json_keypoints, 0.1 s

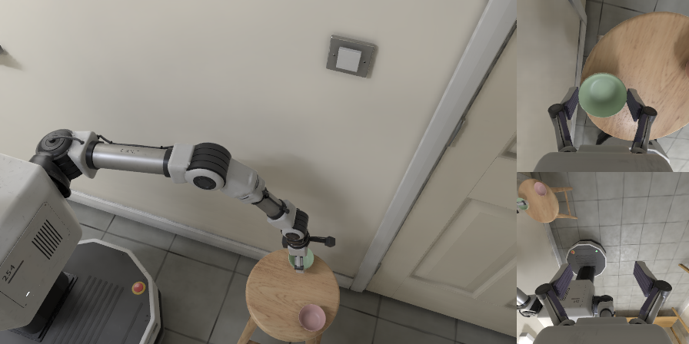R 564 -248 1138, 0 0 -100, 0 -100 0, 96. L 699 348 495, 17 3 -99, 15 -99 0, 77. Camera 755 -226 1844, -18 52 -84, 95 32 0
{"right": {"points": [564.0, -247.7, 1257.9, 563.8, -189.8, 1137.8, 563.8, -305.8, 1137.9]}, "left": {"points": [678.7, 345.3, 613.1, 706.4, 300.6, 494.9, 691.6, 396.4, 494.9]}}

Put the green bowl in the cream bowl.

{"right": {"points": [563.7, -248.0, 1257.9, 563.6, -190.0, 1137.9, 563.6, -306.0, 1137.9]}, "left": {"points": [679.1, 345.5, 611.3, 706.2, 306.7, 493.1, 693.2, 390.7, 493.1]}}
